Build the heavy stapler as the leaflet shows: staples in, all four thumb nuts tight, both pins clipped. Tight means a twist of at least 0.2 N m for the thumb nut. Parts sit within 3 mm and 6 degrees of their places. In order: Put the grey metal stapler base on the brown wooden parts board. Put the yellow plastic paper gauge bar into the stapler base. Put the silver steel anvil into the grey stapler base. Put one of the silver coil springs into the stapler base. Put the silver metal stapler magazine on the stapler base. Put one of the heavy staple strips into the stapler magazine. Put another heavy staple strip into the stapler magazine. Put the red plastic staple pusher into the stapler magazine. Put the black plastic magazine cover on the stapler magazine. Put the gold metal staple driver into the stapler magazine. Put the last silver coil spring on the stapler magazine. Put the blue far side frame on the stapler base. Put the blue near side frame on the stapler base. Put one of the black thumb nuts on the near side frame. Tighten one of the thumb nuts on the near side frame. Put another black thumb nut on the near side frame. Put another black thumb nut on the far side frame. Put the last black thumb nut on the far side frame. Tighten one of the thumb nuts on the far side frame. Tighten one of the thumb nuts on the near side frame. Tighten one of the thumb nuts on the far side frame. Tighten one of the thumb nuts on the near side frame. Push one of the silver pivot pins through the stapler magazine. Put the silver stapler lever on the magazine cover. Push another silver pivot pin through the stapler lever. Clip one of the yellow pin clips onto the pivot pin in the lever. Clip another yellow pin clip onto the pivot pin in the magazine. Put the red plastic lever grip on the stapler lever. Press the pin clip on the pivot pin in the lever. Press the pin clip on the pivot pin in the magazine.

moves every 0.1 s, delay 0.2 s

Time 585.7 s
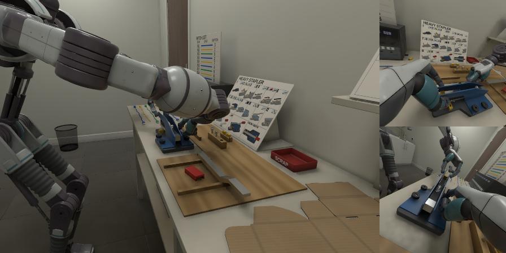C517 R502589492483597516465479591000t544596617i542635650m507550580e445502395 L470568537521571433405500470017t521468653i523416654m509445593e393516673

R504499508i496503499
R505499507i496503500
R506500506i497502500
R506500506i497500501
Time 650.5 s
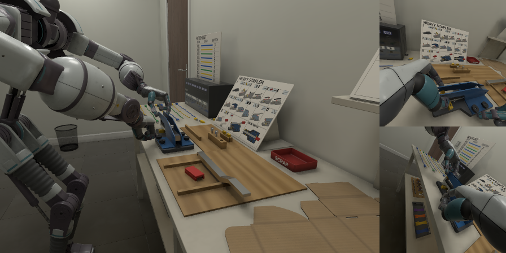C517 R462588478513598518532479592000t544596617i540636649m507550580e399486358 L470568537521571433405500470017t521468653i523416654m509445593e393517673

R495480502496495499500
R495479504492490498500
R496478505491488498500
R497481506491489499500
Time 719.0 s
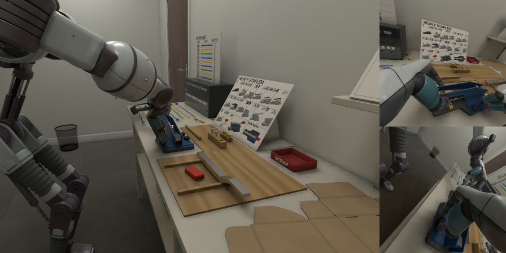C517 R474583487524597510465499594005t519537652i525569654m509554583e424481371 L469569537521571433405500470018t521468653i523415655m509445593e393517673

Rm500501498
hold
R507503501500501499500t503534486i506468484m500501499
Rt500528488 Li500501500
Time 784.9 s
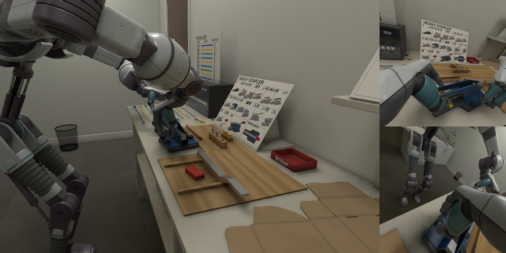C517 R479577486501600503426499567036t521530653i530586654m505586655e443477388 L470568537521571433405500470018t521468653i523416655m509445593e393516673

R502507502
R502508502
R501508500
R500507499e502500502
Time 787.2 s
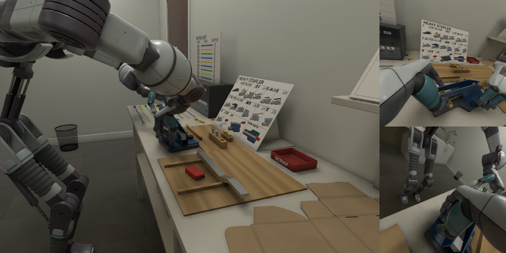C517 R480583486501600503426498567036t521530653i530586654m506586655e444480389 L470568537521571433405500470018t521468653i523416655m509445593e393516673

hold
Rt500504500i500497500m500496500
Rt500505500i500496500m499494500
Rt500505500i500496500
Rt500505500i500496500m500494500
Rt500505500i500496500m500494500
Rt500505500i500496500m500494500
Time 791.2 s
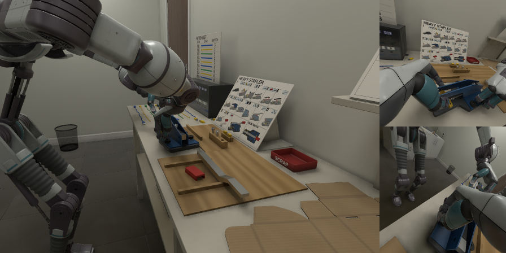C517 R478584487501600503438498579000t532561648i533569654m504569655e441480386 L469568537521571433405500470018t521468653i523416655m509445593e393516673

Rt489469506i500516501m500518501
Rt489467506i500516501m500517500
Rt487464506i499511501m500513500
Rt487472502i499504500
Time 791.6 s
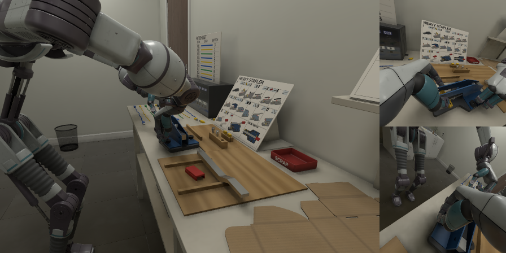C517 R478584486501600503439498579000t532557648i531576654m506577654e441480386 L469568537521571433405500470018t521468653i523416655m509445593e393516673

R501501501t497494500m500503500
Rt500501500
Rt503507500m500502501
Rt503506500
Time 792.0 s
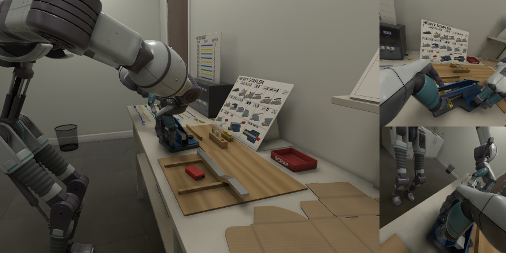C517 R480583486501600503439498579046t518521653i530587655m506587654e441480386 L470569537521571433405500470018t521468653i523416655m509445593e393516673

Rt503506500m500500501
Rt502504499m500499500
Rt501504499
hold
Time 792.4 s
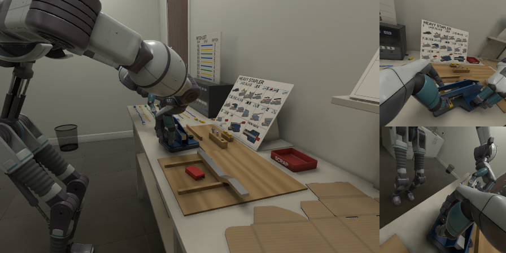C517 R480583486502600503439499579040t521528654i530587655m506589655e441480386 L470568537521571433405500470018t521468653i523416655m509445593e393516673

Rt500501500
R500499500t500499501
R500498500t500498501e502495502
R500494501
R500491501t500499500
R499488502
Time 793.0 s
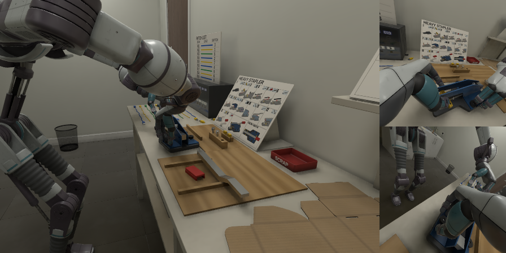C517 R480583486501600503439498579037t522529653i530587655m506587654e441479386 L470568537521571433405500470018t521468653i523416655m509445593e393516673

R497487503
R494488506
R491490509500501500500
R491493509
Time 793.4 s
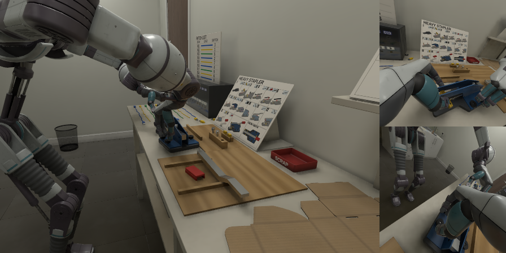C517 R479578487502600503439499579038t522529653i530587655m506587654e440477385 L470568537521571433405500470018t521468653i523416655m509445593e393516673

R493495506500501500500
hold
R499499501
hold
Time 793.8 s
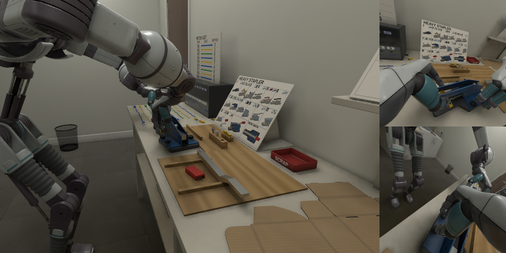C517 R476575491502600503440499580038t522529653i530587655m506587654e440476385 L470568537521571433405500470018t521468653i523416655m509445593e393516673

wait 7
Rt500498501i500504501m500501501
Rt499487502i501516503m500509502
Rt499472501i502528502m501524502
Rt500467499i503531499m503531501
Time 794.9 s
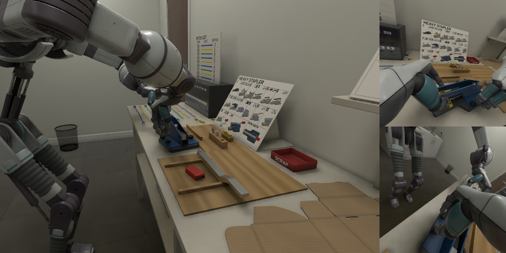C517 R476575491502600503440499580041t521528654i530589655m506588655e440476385 L470568537521571433405500470018t521468653i523416655m509445593e393516673

Rt501471497i503527496m503532499
Rt501481497m502522498
Ri501508498
hold
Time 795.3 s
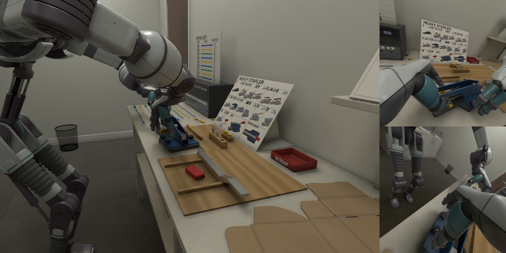C517 R476575491502600503440499580111t521492653i533625655m508623656e440476385 L470568537521571433405500470018t521468653i523416655m509445593e393516673

Rt500501500i500497500m500500499
Rt500504501i500493501m500496499
R500501499t500508502i500491501m500492500
Rt500510501i500490500m500490500
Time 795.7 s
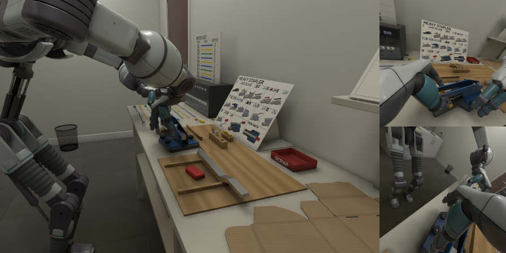C517 R476575491502600503440499580119t522487652i533627654m509630655e440476385 L470568537521571433405500470018t521468653i523416655m509445593e393516673

Rt500511500i500489500m500489500
R501500499500499500500t500511500i500489500m500489500
R501500499500498500500t499510500i500490500m500489500
R502500499500497500500t499510500i500489500m500489500
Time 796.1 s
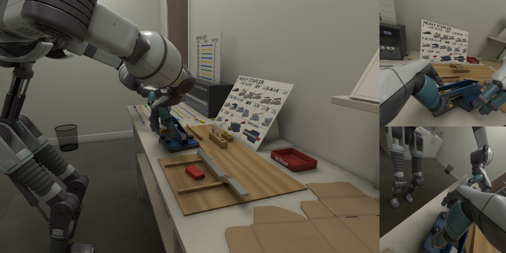C517 R476576490502600503440499580096t522499653i533614655m509618654e440476385 L470568537521571433405500470018t521468653i523416655m509445593e393516673

R502501499t500511500i500489500m500489500e504497504
R502501499500497501500t500510500i500489500m500489500
R502501498500497500500t500510500i500489500m500489500
R502501498500497500500t500510500i500489500m501489500
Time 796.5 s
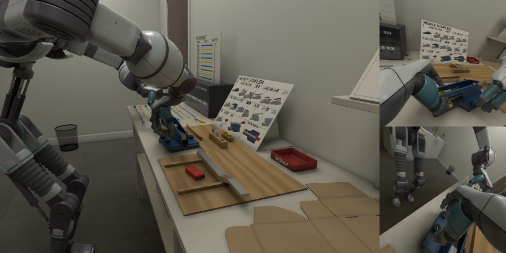C517 R476576490502600503437499578070t521511653i533600655m509604654e441476385 L470569537521571433405500470018t521468653i523416655m509445593e393516673

R502502497499497500500t500509500i500495500m501489500
R503502498499496500500t500509500i500495500m500495500
R504501498500495500500t500508500i500497500m500495500
R504501497500495500500t500503500m500497500
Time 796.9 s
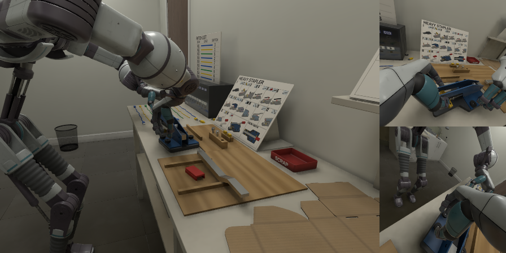C517 R477576489501600503433499575047t521523653i533590655m509591654e442476386 L470568537521571433405500470018t521468653i523416655m509445593e393517673

R504501496500495500500t500499500i500499500m500499500
R504501496500494500500t501506499i500496499m500497499
R504502496500494500500t500502500i500499500m500499500
R503501498500495500500t500505499i500498499m500498499
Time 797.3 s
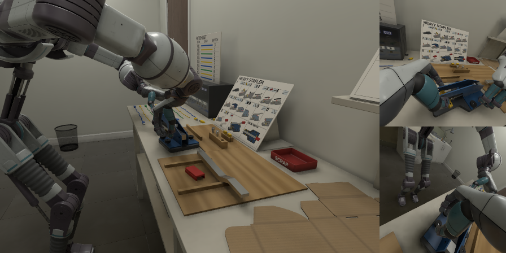C517 R479577487501600503428499570040t521527653i533587655m509588654e443476388 L470568537521571433405500470018t521468653i523416655m509445593e393517673

Rt500499500i500502500m500500501
Ri500501500
hold
hold
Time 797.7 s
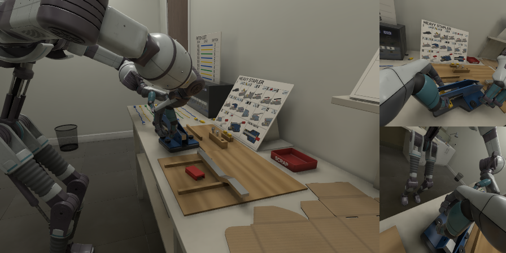C517 R480577487501600503424498565034t522531653i533585654m509586654e444477389 L470568537521571433405500470018t521468653i523416655m509445593e393517673

R501501500
R501502500499500500500
R502503501
R503505502499500501500
R502507502499500501500
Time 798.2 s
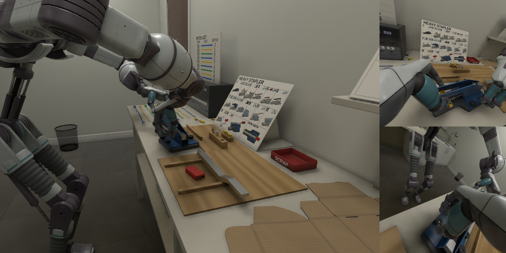C517 R480578487501600503424499566036t522530653i533586654m509586655e444477389 L470568537521571433405500470018t521468653i523416655m509445593e393517673

R501508501
R501508500e502500504
R500507500
R500505500
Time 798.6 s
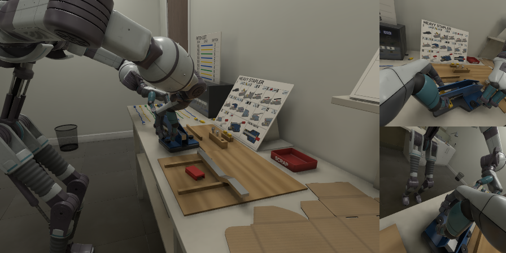C517 R481580487500600502425499566036t522530653i533586654m509586655e446479391 L470568537521571433405500470018t521468653i523416655m509445593e393517673

R498506500
hold
hold
hold
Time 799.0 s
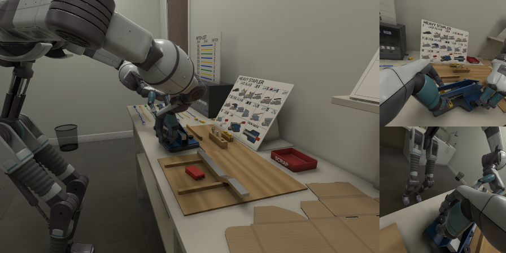C517 R481583487500600502425499566036t522530653i533586654m509586655e446479392 L470568537521571433405500470018t521468653i523416655m509445593e393516673

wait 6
R500501499
R500502499
R501503499
R501502500
hold
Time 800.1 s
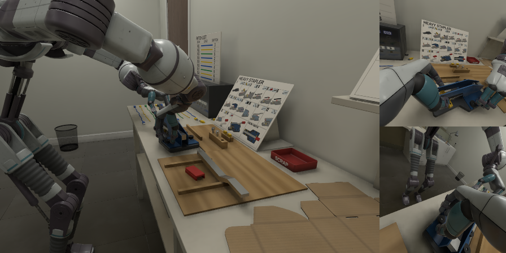C517 R481583487500600502425499566036t522530653i533586654m509586655e446479392 L470568537521571433405500470018t521468653i523416655m509445593e393516673

R500501500
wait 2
Rt500503500i500498500m500496499
Rt500504500i500496500m500495500
Rm500495500
Rt500504500i500496500m500495500
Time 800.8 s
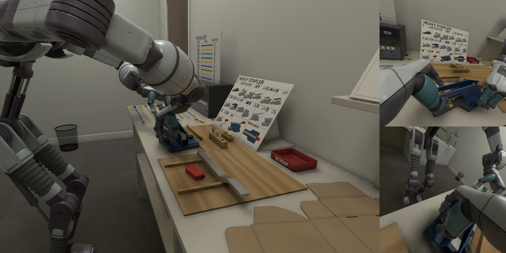C517 R481583487500600502424499566033t522531653i533585654m509584654e446479392 L470568537521571433405500470018t521468653i523416655m509445593e393516673

Ri500496500m500495500
Rt500503500i500496500m500495500
Rt499503500i500496500m500495500
Rt499503500i500496500m500500499
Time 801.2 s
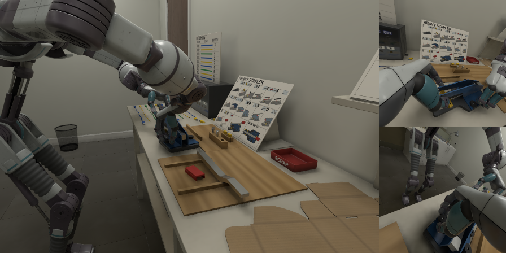C517 R481584487500600502424499566023t522535653i533580654m509578655e446479392 L470568537521571433405500470018t521468653i523416655m509445593e393516673

Rt500504500i500496500m500501499
Rt500499500i500496500
Rt500505499i500498499m499496499
Rt501518495i499492497m499490497
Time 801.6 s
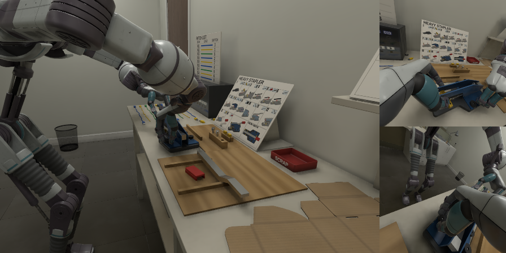C517 R481583487500600502425499566019t522538653i534576655m509579654e446479392 L470568537521571433405500470018t521468653i523416655m509445593e393516673

Rt502521493i499491496m499489496
Rt502523492i498490496m499489495
Rt502524491i498489496m499488495
R500500500500502500500t502528489i497486495m499486494
R500499500500514500500t502529489
R500499501500528500500t502529489i498485495m500485494e483497480
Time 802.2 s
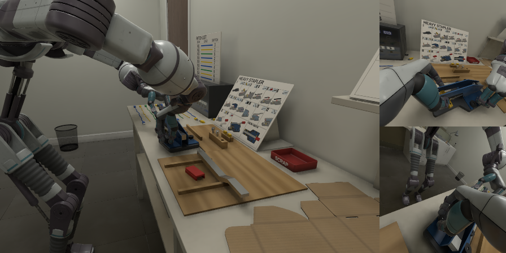C517 R481584487500600502425499566015t522540652i533575654m508576654e446479392 L470568537521571433405500470018t521468653i523416655m509445593e393516673

R500499500500535500500t503530489
R501499500501533500500t505531488m500485493e480494478
R501499501501521500500t508532487i497486495m499483492
R502499501501509500500t510532487
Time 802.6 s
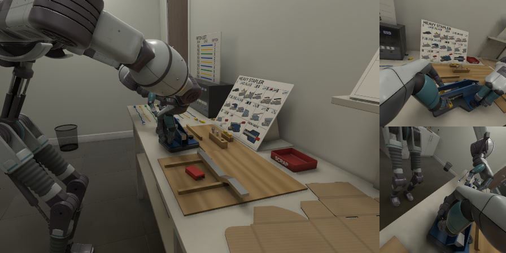C517 R481584487500600501449499586013t518541652i534573653m509576654e441479385 L470568537521571433405500470018t521468653i523416655m509445593e393516673

Rt512532487
R502499501
hold
Rt506517495i498493497m499491496
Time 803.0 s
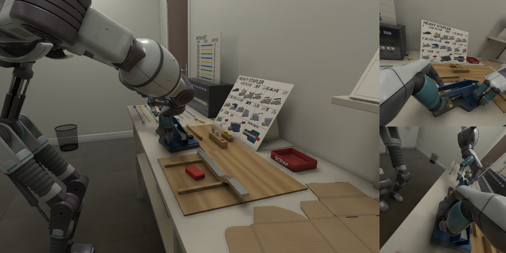C517 R480584487499600502466498594012t516542652i535572653m509576654e437478382 L470568537521571433405500470018t521468653i523416655m509445593e393516673

Rt499500500i500499500m500499500
Rt500499500i500501500m500501500
hold
Rt501500500i500501500m500501500
Ri500501500
Rt501496500i500505500m500505500
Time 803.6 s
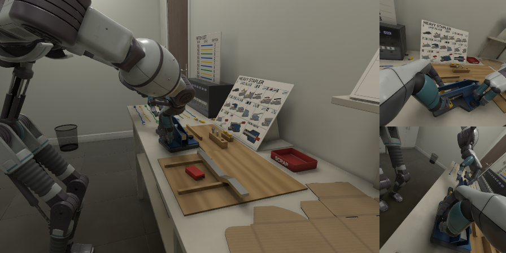C517 R481583487500600502466498594016t515539652i535574654m509578655e437478382 L470568537521571433405500470018t521468653i523416655m509445593e393516673

Rt503491500i500511500m500508500
Rt505490500i500513500m500506500
Rt504494501i498509501
Rt503499501i498502501
hold
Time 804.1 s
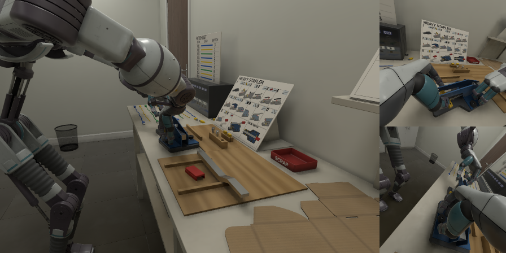C517 R481583487500600502466498594032t518532652i535583654m509585655e437477382 L470568537521571433405500470018t521468653i523416655m509445593e393516673

hold
hold
hold
hold
hold
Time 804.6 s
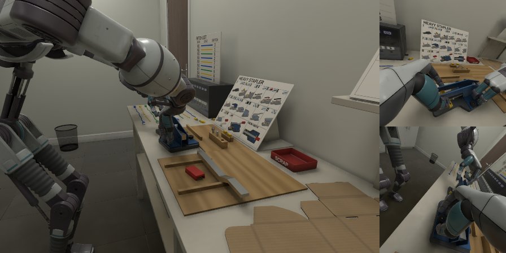C517 R481583487500600502466498594034t521531653i534585655m509585655e437478382 L470568537521571433405500470018t521468653i523416655m509445593e393516673

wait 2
R500500500500498500500
R500500500500495500500
R500500500500491500500
R500500501500488500500
R500500501500486500500
R500500500499485500500
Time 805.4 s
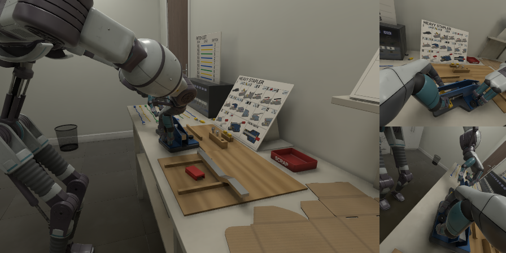C517 R481583487500600502460498592034t521531653i534585655m509585655e438478383 L470568537521571433405500470018t521468653i523416655m509445593e393516673

R499500500499484500500e512499513
R499501501499484500500
R500501500500484500500
R500501500500485501500
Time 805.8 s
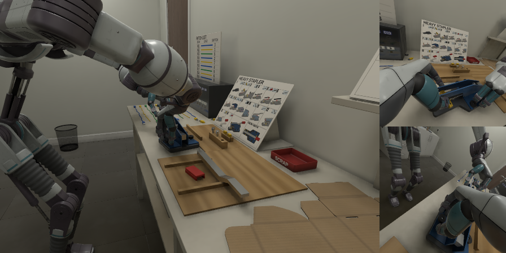C517 R481583487500600502441499581034t521531653i534585655m509585655e442479387 L470568537521571433405500470018t521468653i523416655m509445593e393516673

R500501500499485501500e511499514
R500501500499486500500
R500501501499489500500
R500502500499493500500
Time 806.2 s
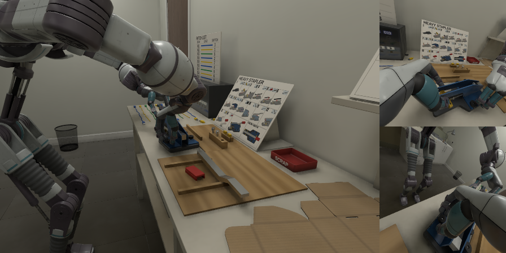C517 R481583487499600502425498567034t521531653i534585655m509585654e446480391 L470568537521571433405500470018t521468653i523416655m509445593e393516673

hold
hold
hold
Rt499504500i500496500m500496500
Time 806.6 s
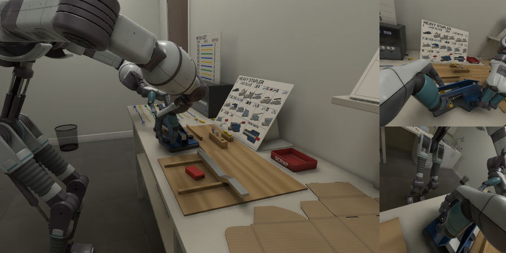C517 R481584487499600501418499558034t522531653i534585655m509585655e448480394 L470568537521571433405500470018t521468653i523416655m509445593e393516673

Rt499506500i500494500m500495500
Ri500494500m500495500
Rt500506500i500494500m500495500
Rt500505500i500494500m500495500
Rt500506500i500494500m500495500
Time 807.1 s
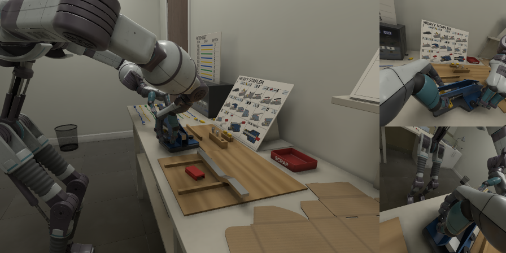C517 R481583487499600501418499558025t521535654i534580655m509581655e448480395 L470568537521571433405500470018t521468653i523416655m509445593e393516673

Rt500506500i500494500m500495500
Rt500507500i500493500m500494500
R500501500t500503499i500498499m500499499
Rt501517495i498491497m500492497
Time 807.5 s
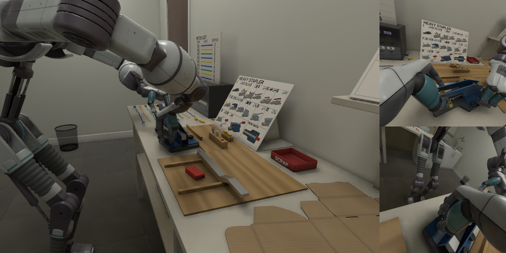C517 R481583487499600501418499557016t521539654i534574655m509576655e448480395 L470568537521571433405500470018t521468653i523416655m509445593e393516673

Rt503532488i496484494m499484493
Rt504540483i496480492m499480491
hold
R500501502500501500500
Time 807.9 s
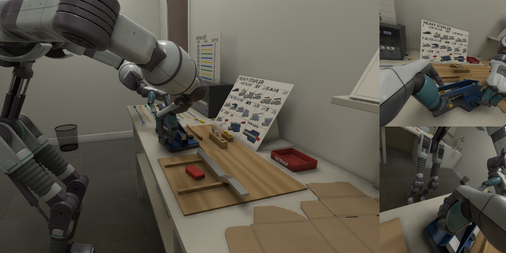C517 R481583487499600501418499558009t522542653i533569654m509574655e448480394 L470568537521571433405500470018t521468653i523416655m509445593e393516673

R500500502500507500500i497488494
R501500502500514500500t501534484i497489495e492498489
R501500503501519500500
R501500504501520499500m497479490
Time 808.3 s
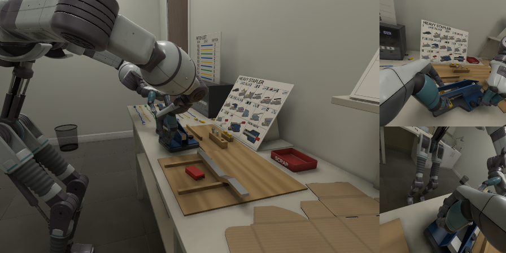C517 R480584486499600501420499560001t526547652i533562652m510574655e447480393 L470568537521571433405500470018t521468653i523415655m509445593e393516673

R504501503500520499500i497488495e488497486
R504501503500520499500t498529486
R505501502501521499500
R506501502501521499500 Li500502500
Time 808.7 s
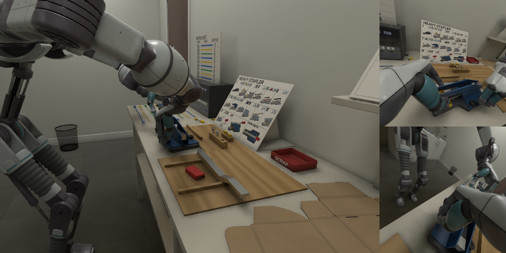C517 R479583486499600501438499579000t528552651i533564652m510574655e442479387 L469568537521571433405500470018t521468653i523415655m509445593e393516673

R506500501501521499500i497487494m498480490e488495488 Li500501500
R507501500501519499500
R508500500501513499500
R508500499i497482492
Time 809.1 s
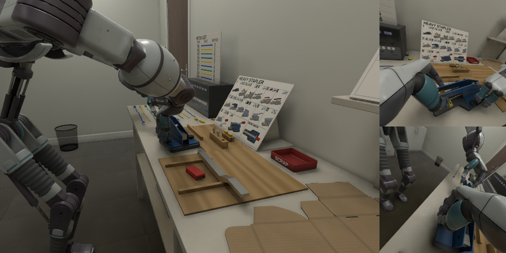C517 R478584487499600501462499592000t527555650i533568654m510573655e437478382 L469568538521571433405500470018t521468653i523415655m509445593e393516673

Rt499523488
hold
hold
hold
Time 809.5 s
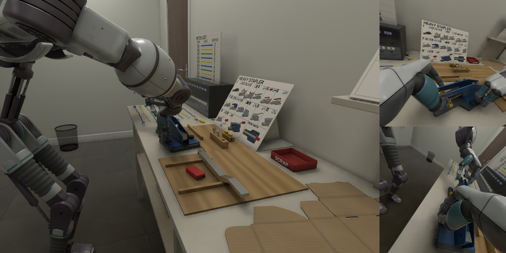C517 R478584487499600501471498596000t527558649i533568654m510572654e435477380 L469568538521571433405500470018t521468653i523416655m509445593e393516673

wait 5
Rt498520490i497485493m497483492
Rt496504498i499496497m498494496
Rt495483503i501510500m499506499
Rt494474504i501515501m500511500
Rt494473504m499511500
Rt492476503m499508500
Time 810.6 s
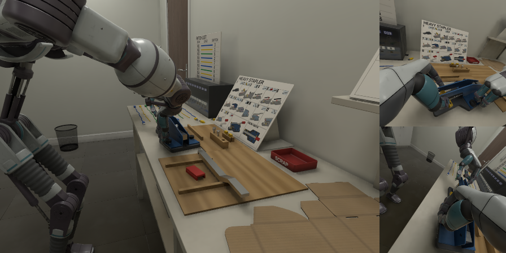C517 R478584487499600501471498596000t527557649i533571654m509574654e435477380 L469568537521571433405500470018t521468653i523416655m509445593e393516673

Rm500503500
Rt499498500m500500501
Rt501503500m500498500
hold
